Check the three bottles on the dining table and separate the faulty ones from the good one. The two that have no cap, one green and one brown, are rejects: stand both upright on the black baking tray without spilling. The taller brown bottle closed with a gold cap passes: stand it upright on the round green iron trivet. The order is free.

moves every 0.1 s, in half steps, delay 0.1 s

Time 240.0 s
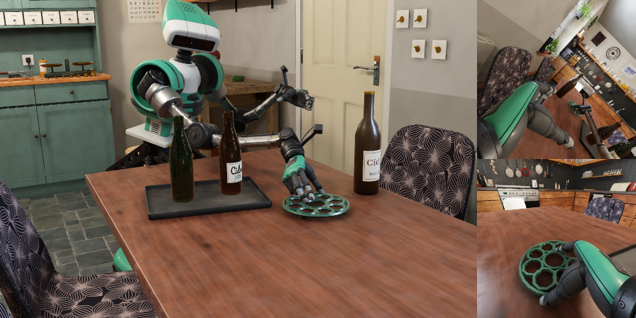C515 R555613588548577458454481413096t515489623i524604625m506607625r490540566l479539560e471588675 L554568740463512408408503538096t515512623i521394624m504394625r487393622l472396602e499606848

R500508496e502534494 L498516499500500500500e507526503
R500510496e502518496 L498506499499500497500e506514502
R497508497 L499500497
Rm498496501 L499498497
hold
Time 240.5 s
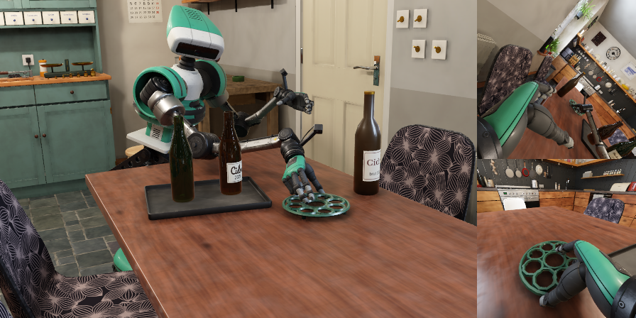C515 R555613588548577458454481413096t515489623i524604625m506607625r490540566l479539560e471596673 L554571741463512408408503538096t515512623i521394624m504394625r487393622l472396602e501612849

hold
hold
R499508497
hold
R499508493
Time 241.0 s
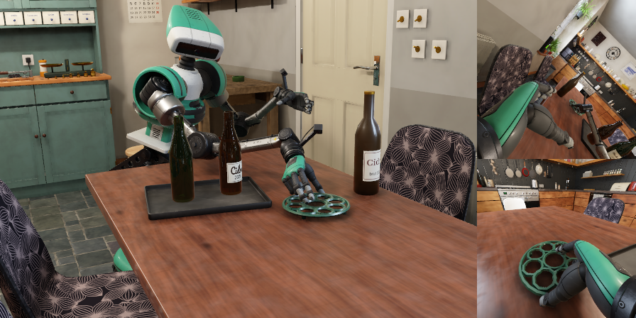C515 R555613588548577458454482413096t516489623i524604625m506607625r490540566l479539560e471596673 L554571741463512408408503538096t515512623i521394624m504394625r487393622l472396602e501611849

R498510484503502499500
R497510472502504496500
R494510463502504496500
R491510455501504494500
R489510450501506494500
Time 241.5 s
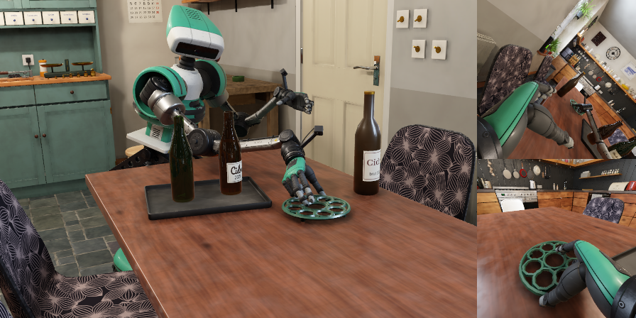C515 R554613582548576456452481415096t516489623i524604625m506607625r490540566l479539560e472593672 L554571741463512408408503538096t515512623i521394624m504394625r487393622l472396602e501611849

R487508449501508494500
R488508451500508496500
R491508459500506496500
R492508468500504496500t499503500m497496501
R493508480
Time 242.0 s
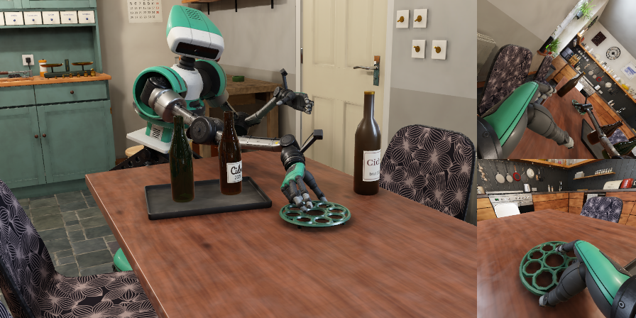C515 R552613571549573452446481418096t516489623i524604625m506607625r490540566l479539560e476582668 L554571741463512408408503538096t515512623i521394624m504394625r487393622l472396602e501611849

R496508489t499504501
Rm498495501
hold
hold
hold
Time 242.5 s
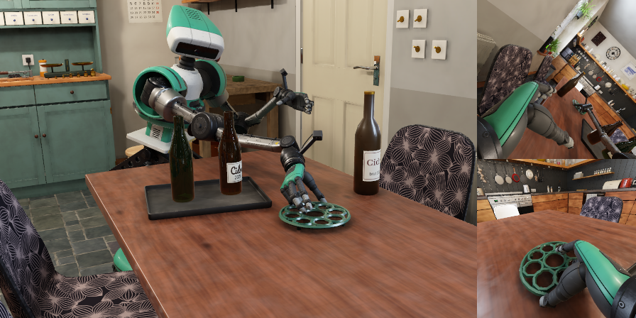C515 R552613569549572451446481418096t515489622i524604625m506607625r490540566l479539560e477579668 L554571741463512408408503538096t515512623i521394624m504394625r487393622l472396602e501611849

hold
hold
Rt500504501
hold
hold
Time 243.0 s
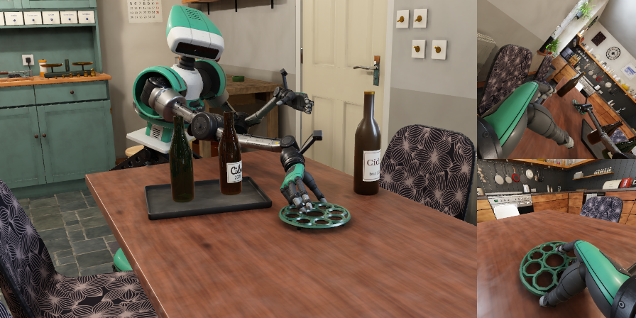C515 R552613569549572451446481418096t515489623i524604625m506607625r490540566l479539560e477579668 L554571741463512408408503538096t515512623i521394624m504394625r487393622l472396602e501611849

hold
Rm498495501
hold
hold
hold
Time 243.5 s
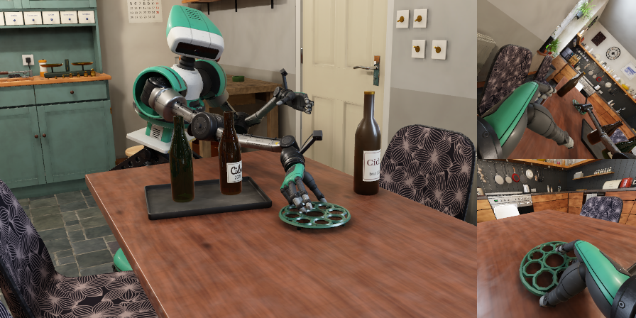C515 R552613569549572451446481418096t515489623i524604625m506607625r490540566l479539560e477579668 L554571741463512408408503538096t515512623i521394624m504394625r487393622l472396602e501611849

hold
hold
hold
hold
hold
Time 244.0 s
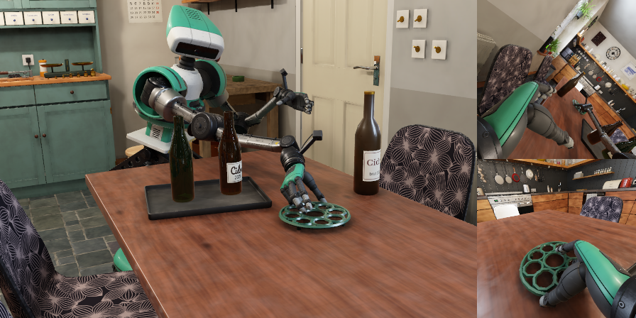C515 R552613569549572451446481418096t515489623i524604625m506607625r490540566l479539560e477579668 L554571741463512408408503538096t515512623i521394624m504394625r487393622l472396602e501611849

hold
hold
hold
hold
hold
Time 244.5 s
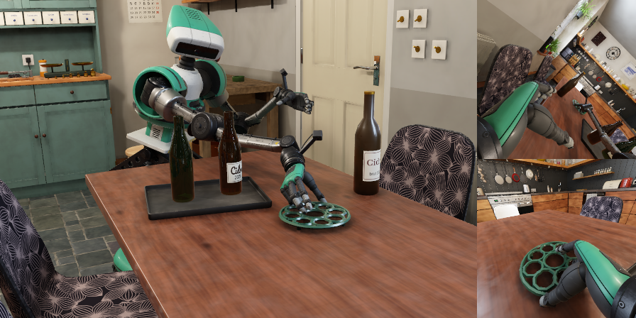C515 R552613569549572451446481418096t515489623i524604625m506607625r490540566l479539560e477579668 L554571741463512408408503538096t515512623i521394624m504394625r487393622l472396602e501611849

hold
hold
hold
Rm498494501
hold
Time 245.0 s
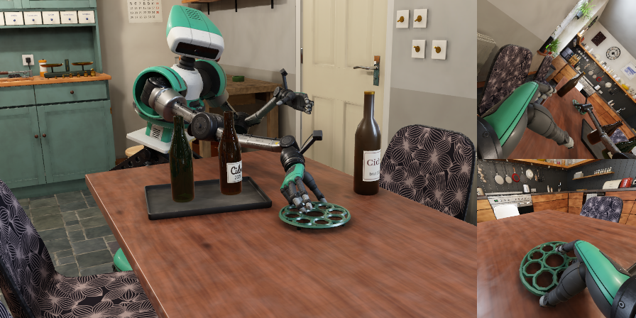C515 R552613569549572451446481418096t515489623i524604625m506607625r490540566l479539560e477579668 L554571741463512408408503538096t515512623i521394624m504394625r487393622l472396602e501611849

hold
hold
hold
hold
hold
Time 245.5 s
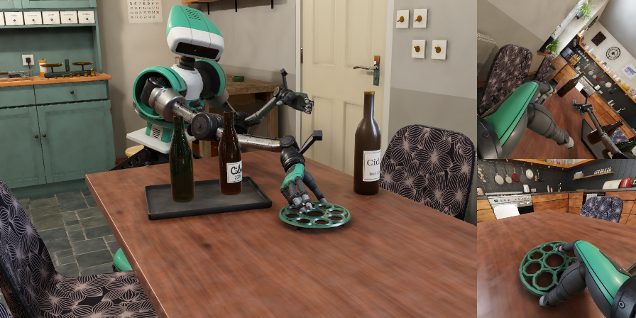C515 R552613569549572451446481418096t515489623i524604625m506606625r490540566l479539560e477579668 L554571741463512408408503538096t515512623i521394624m504394625r487393622l472396602e501611849

hold
hold
hold
hold
hold
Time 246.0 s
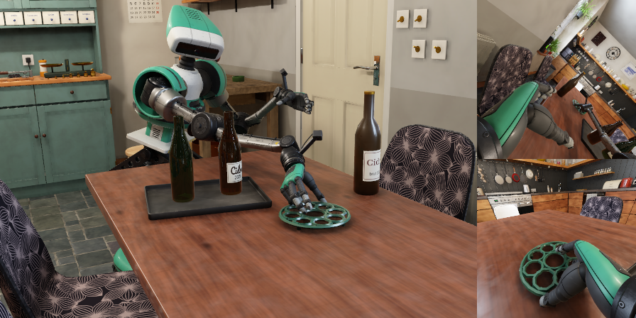C515 R552613569549572451446481418096t515489623i524604625m506606625r490540566l479539560e477579668 L554571741463512408408503538096t515512623i521394624m504394625r487393622l472396602e501611849

hold
hold
hold
hold
hold
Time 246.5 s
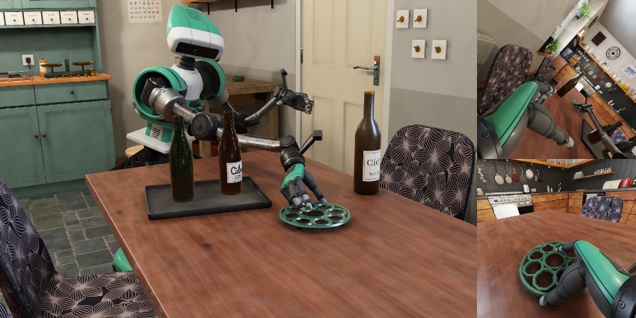C515 R552613569549572451446481418096t515489623i524604625m506606625r490540566l479539560e477579668 L554571741463512408408503538096t515512623i521394624m504394625r487393622l472396602e501611849

hold
hold
hold
hold
R499496502
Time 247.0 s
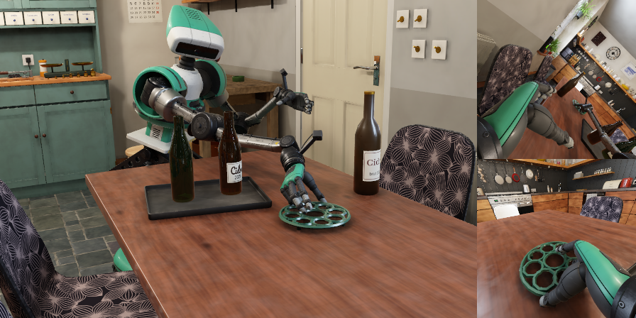C515 R552613569549572451446481418096t515489623i524604625m506606625r490540566l479539560e477579668 L554571741463512408408503538096t515512623i521394624m504394625r487393622l472396602e501611849

R499480506
R502456516503498497500t500503500
R507438529502494494500t501502500m501502500
R521436548502486490500t500498500m502505499
R533440560503478484500t500496500
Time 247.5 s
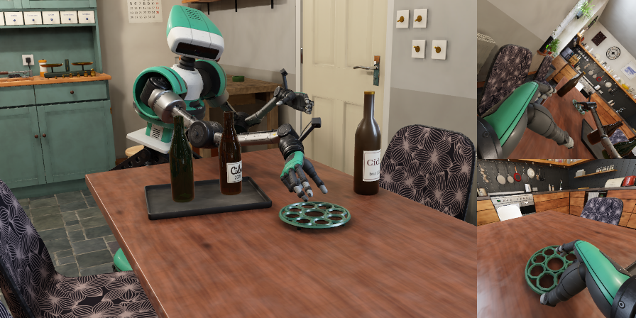C515 R552605572551572453447484417095t515492623i524604625m505601626r490540566l479539560e474585668 L554571740463512408408503538096t515512623i521394624m504394625r487393622l472396602e501611849

R539446567503472482500t500496500
R542448568503470482500t500498500
R544450569502468479500
R542450568502468479500
R542450568504470480500
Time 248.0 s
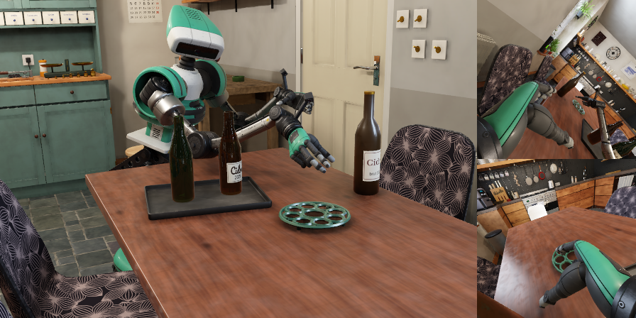C515 R564589592573562473470494405096t515488623i524604625m506606625r490540566l479539560e471595672 L554571740463512408408503538096t515512623i521394624m504394625r487393622l472396602e501611849

R541450566504470480500e499508506
R539456561503472482500
R533462554502476486500
R526470542503482488500
R519478528501486492500
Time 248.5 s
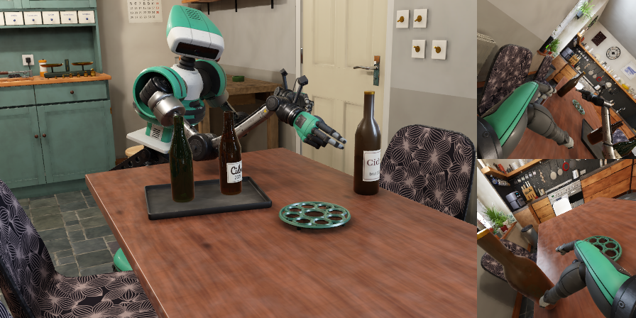C515 R574578608586551492491499400096t515488623i524604625m506606625r490540566l479539560e471597675 L554571740463512408408503538096t515512623i521394624m504394625r487393622l472396602e501611849

R509488515
R502496505501498498500
hold
hold
hold
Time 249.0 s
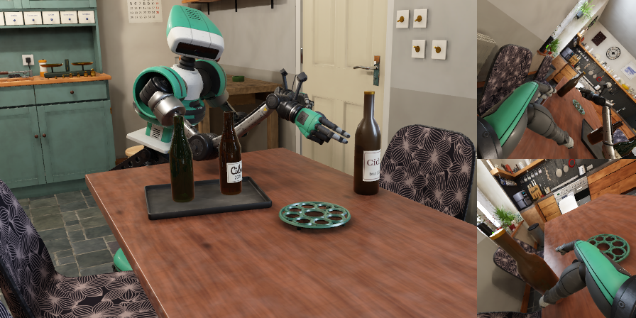C515 R576575613588548498497501400096t515488623i524604625m506606625r490540566l479539560e472597676 L554571740463512408408503538096t515512623i521394624m504394625r487393622l472396602e501611849

Ri499502499r500499505l501500501
Ri498502499m499501500r499502527l501497513
Ri498502499m498501500r497527550l499509537
Rr496555549l493541546
Ri499503499r498563527l491562529
